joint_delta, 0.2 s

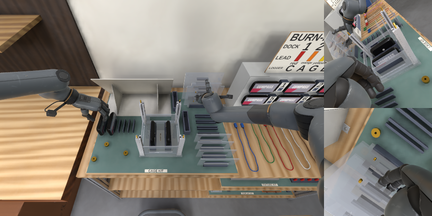R joints 61 48 -104 72 -2 -33 -60, 740 -253 175, 100 -7 0, 0 0 -100, 83, tips 17 -2 124, 28 98 125, 6 97 124, -17 98 121. L joints 75 80 -98 97 138 -43 -78, 515 285 212, -1 0 -100, -16 99 0, 33, tips 16 -22 124, 26 -72 125, 6 -71 125, -15 -72 121. Torso joints 886. Base. Head -1 52. Camera 126 -1 775, 62 -1 -78, -1 -100 0

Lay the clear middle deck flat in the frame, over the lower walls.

R540546493587563470470485t501533500i499481502m500490500r500493501 L500505499506500502499501t500500500i500500500m500499500r500500500 B500500500
